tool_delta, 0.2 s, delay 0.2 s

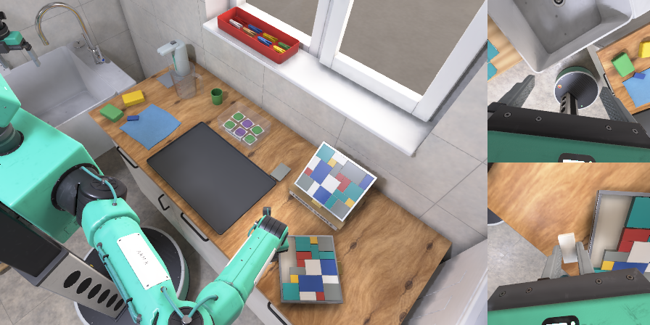R 72 994 309, 0 100 0, 98 0 22, 25. L -854 762 975, 0 100 0, 100 0 9, 110. Base. Camera 1065, 0 83 56, 100 0 0

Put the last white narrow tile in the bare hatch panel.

R444550516500499524495 L500500500 B500500500
